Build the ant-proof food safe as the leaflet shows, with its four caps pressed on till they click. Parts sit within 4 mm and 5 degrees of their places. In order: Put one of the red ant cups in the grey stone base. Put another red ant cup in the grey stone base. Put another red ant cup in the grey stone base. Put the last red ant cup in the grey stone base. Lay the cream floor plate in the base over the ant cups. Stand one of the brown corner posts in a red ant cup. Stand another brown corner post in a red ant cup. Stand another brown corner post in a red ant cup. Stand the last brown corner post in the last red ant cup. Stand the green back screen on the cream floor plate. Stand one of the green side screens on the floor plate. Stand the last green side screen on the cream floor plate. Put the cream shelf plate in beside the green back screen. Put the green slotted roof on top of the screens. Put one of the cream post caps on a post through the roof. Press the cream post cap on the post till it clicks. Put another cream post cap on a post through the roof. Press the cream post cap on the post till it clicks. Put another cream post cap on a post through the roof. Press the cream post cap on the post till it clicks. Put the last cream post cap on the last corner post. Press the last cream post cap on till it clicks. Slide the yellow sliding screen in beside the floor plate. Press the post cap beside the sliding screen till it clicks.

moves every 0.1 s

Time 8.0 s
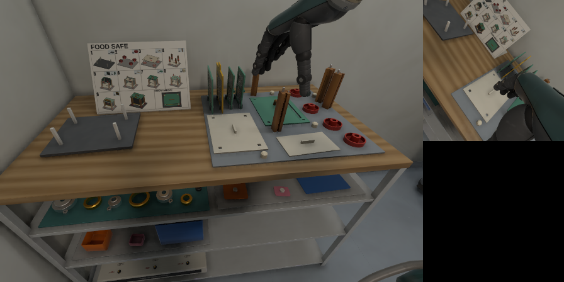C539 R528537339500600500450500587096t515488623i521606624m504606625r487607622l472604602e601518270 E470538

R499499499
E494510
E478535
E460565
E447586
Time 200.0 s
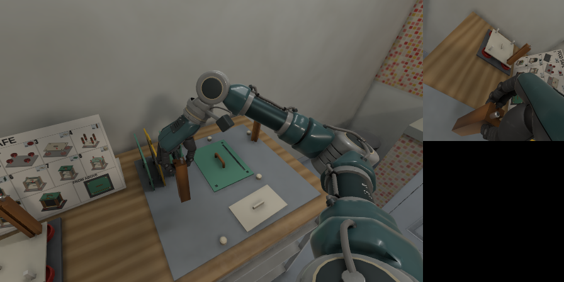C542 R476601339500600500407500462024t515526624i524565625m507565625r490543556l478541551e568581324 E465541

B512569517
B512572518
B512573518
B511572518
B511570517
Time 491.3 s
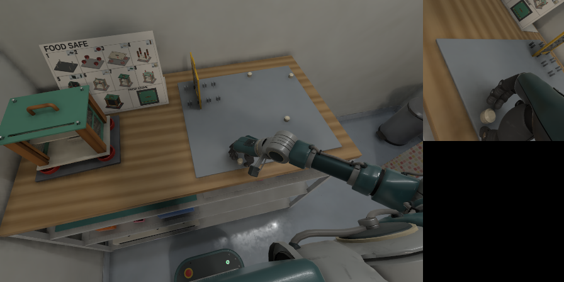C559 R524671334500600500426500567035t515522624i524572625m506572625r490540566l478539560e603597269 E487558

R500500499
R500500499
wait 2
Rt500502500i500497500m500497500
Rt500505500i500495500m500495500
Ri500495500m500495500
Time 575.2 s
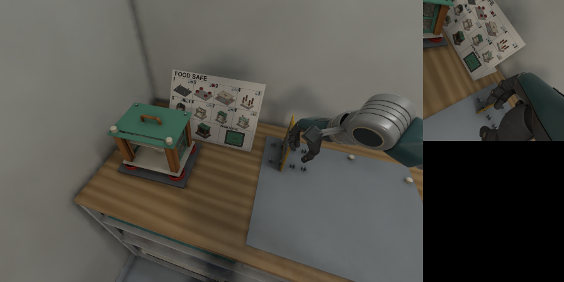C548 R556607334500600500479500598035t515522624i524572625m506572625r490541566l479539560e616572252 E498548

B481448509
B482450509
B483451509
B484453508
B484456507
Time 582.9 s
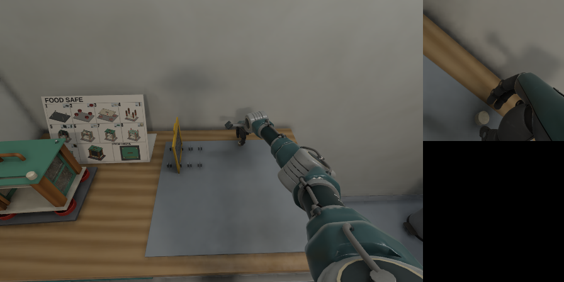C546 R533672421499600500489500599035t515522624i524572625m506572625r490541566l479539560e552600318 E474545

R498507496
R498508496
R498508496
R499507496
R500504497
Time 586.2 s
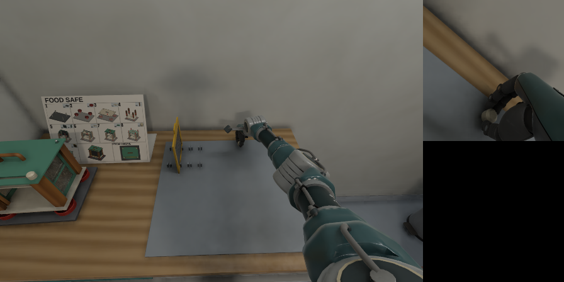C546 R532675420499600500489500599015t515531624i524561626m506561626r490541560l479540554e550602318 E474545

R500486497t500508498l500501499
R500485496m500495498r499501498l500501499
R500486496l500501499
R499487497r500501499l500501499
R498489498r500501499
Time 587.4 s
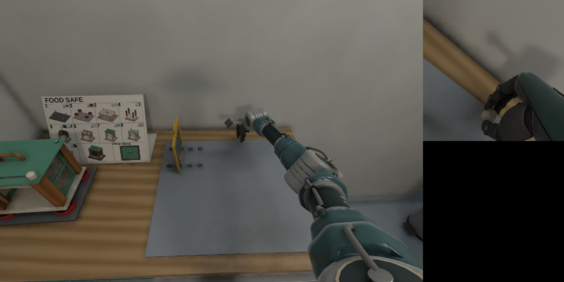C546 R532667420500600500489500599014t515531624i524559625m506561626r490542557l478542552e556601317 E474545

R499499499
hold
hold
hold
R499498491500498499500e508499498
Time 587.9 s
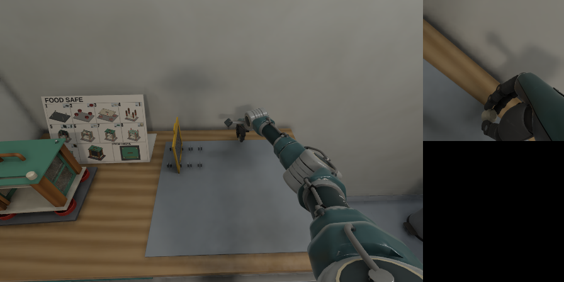C546 R532667420499600500489500599014t515531624i524559625m506561626r490542557l478542552e555600317 E474545

R498497483500496499500
R497496475500493500500
R495495468500490501500t500509497m500494497l500500499
R493494462500488500500r500501499
R491494458500488500500
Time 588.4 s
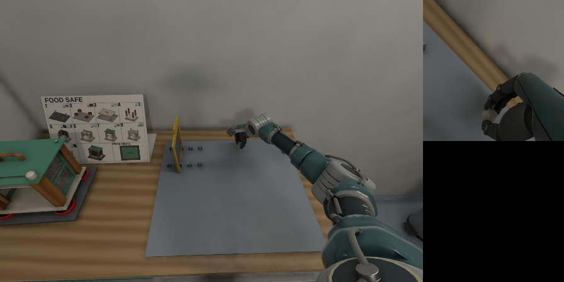C546 R530665406501600501474500596013t515532624i524559625m506561626r490543557l478542551e570602309 E474545

R491494456500487500500t499508498
R493495456499487501500
R494495455499487501500
R494496454499487500500
R493495454499487500500
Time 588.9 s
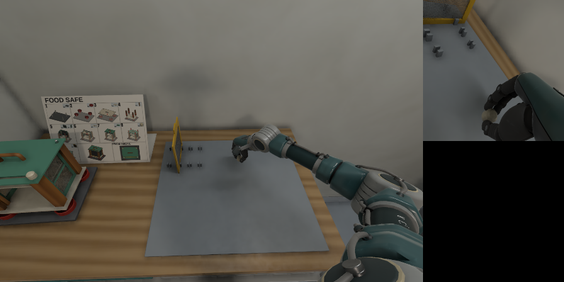C546 R526663384501600500453500588013t515531624i524559625m506561626r490543556l478542551e586598299 E474545

R492494456500487500500
R492494457500487500500
R492496457499487500500
R493496460499488500500
R493497465499489501500
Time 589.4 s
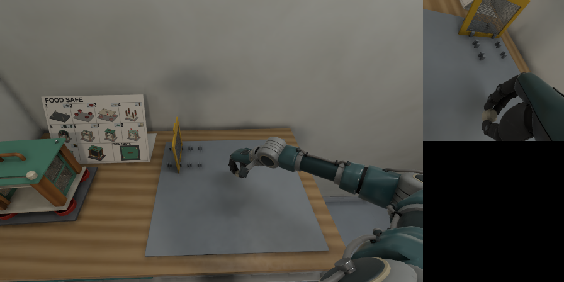C546 R523661363501600500435500576013t515531624i524559625m506561626r490543556l478542551e597589293 E474545

R494497470500491501500
R495498475500493500500
R496498481500495500500
R496499487499497500500
R498499493
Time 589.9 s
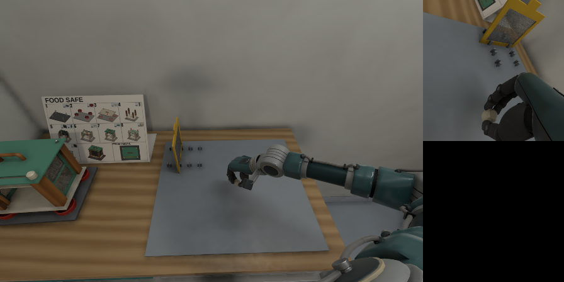C546 R520660354500600500428500569013t515531624i524559625m506561626r490543556l478542551e600585291 E474545

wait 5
R499500499
hold
hold
R500499499
hold
hold
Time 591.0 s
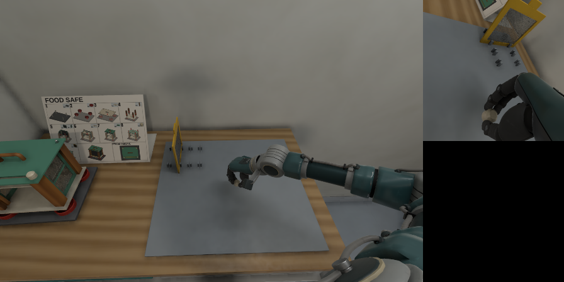C546 R521661354500600500428500569013t515531624i524559625m506561626r490543556l478542551e600585291 E474545

B501504499
B503510498
B506518497
B509526496
B512533494
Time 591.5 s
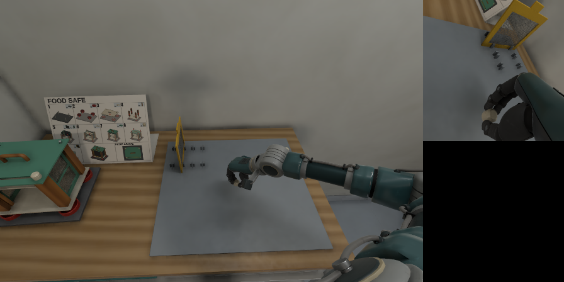C546 R520661354500600500428500569013t515531624i524559625m506561626r490543556l478542551e597585290 E474545

B514540493
B516546492
B518552491
B520556489
B521561488
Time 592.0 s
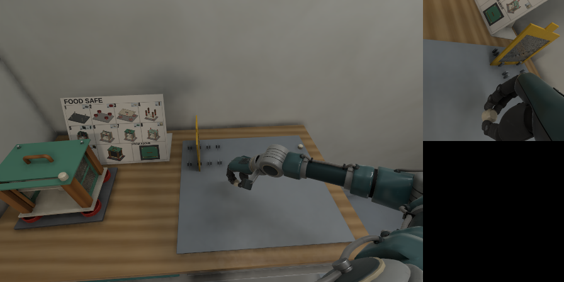C546 R520660354500600500428500569013t515531624i524559625m506561626r490543556l478542551e600585291 E474545

B523565488
B524568488
B525570488
B525571487
B525572486
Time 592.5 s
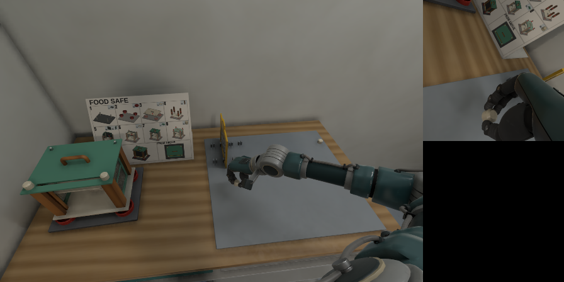C546 R520660354500600500428500569013t515531624i524559625m506561626r490543556l478542551e600585291 E474545

B525572486
B525571487
B525569488
B524567488
B523564488
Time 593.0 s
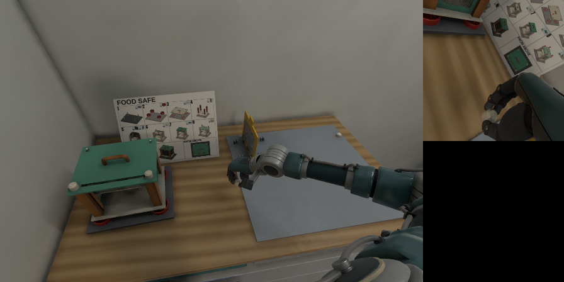C546 R521661354500600500428500569013t515531624i524559625m506561626r490543556l478542551e600585291 E474545

B521560489
B519554490
B517549491
B515543492
B512537493
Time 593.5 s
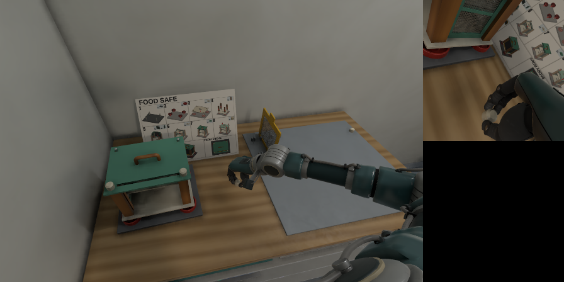C546 R521660354500600500428500569013t515531624i524559625m506561626r490543556l478542551e601584291 E474545

B510530495
B508523496
B505515497
B502507498
hold
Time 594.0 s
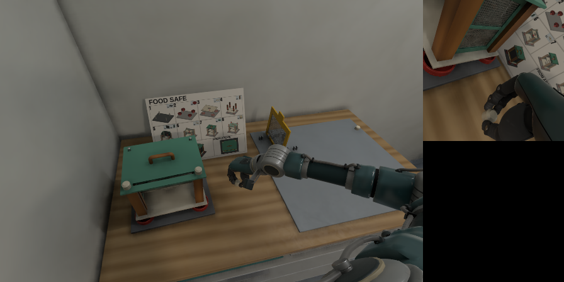C546 R521661354500600500428500569013t515531624i524559625m506561626r490543556l478542551e601584290 E474545

hold
hold
hold
R498499498
E512500
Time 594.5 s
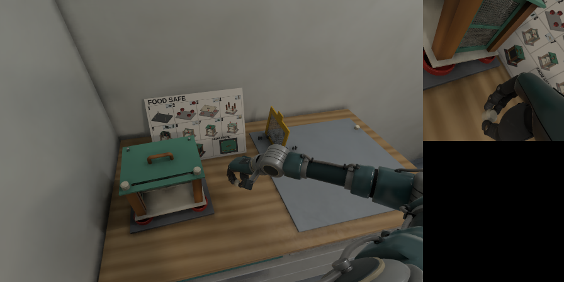C546 R521661354500600500428500569013t515531624i524559625m506561626r490543556l478542551e600585290 E474545

E537500
E566499
E584499
E580498
E556499
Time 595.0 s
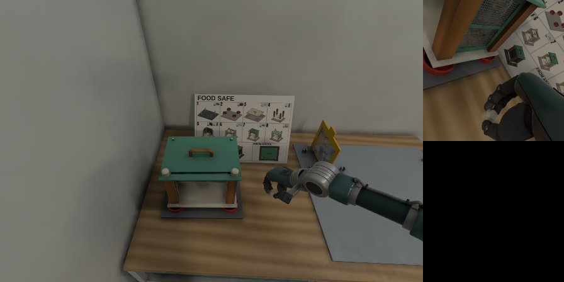C545 R556661341500600500451500587013t515531624i524559625m506561626r490543556l478542551e614584258 E491544

hold
hold
hold
hold
hold
hold
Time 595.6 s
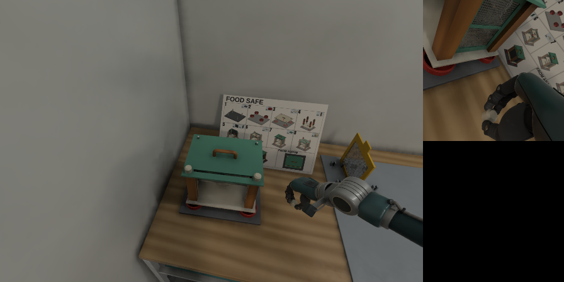C545 R568661334500600500460500592013t515531624i524559625m506561626r490543556l478542551e616585245 E497544

R499492500500498500500
R500484500500496500500
R500473502500492500500
R499467502500490500500
R499462504501489500500
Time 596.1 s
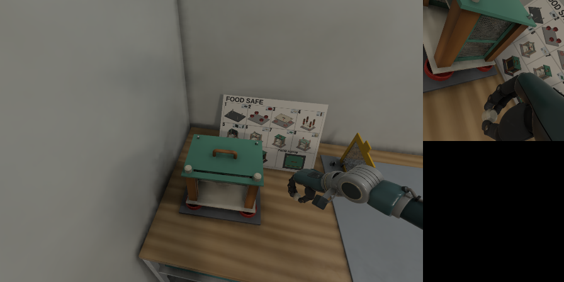C545 R568650335500600500450500587013t515531624i524559625m506561626r490543556l478542551e618579246 E497544

R499461503500488500500
R498459502500488500500
R497458502500488500500
R496459502500488500500
R493462504500488500500
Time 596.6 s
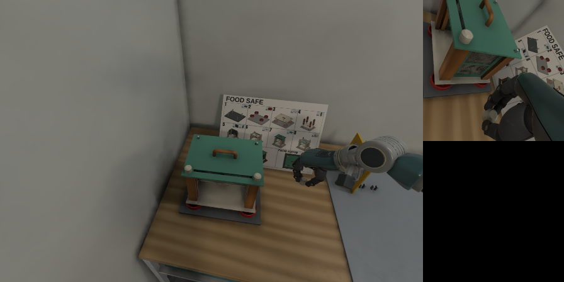C545 R567629337501600500433500574013t515531624i524559625m506561626r490543556l478542551e619573247 E497544

R484468507500490500500i499498499
R474474510500491500500
R469476513500492500500
R468476515499492500500
R469477515499493500500
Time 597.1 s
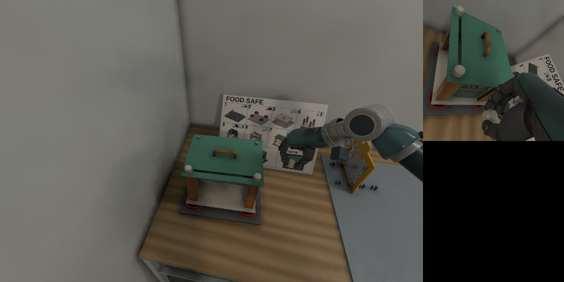C545 R554616344500600500422500563013t515531624i523559625m506561625r490543556l478542551e614582259 E497544

R470478515500493500500
R471479515501492500500
R471482515501492500500
R469489515501492500500
R468496515501492500500
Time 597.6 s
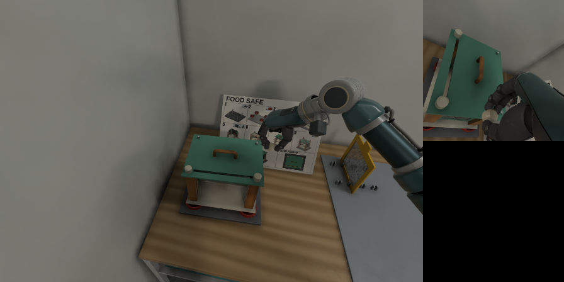C545 R541608351500600501415500553013t515531624i523559625m506561625r490543556l478542551e604587276 E497544

R467500515501491500500
R467500515501491501500
R466500515501492501500
R466501516501492500500
R467501516501491500500
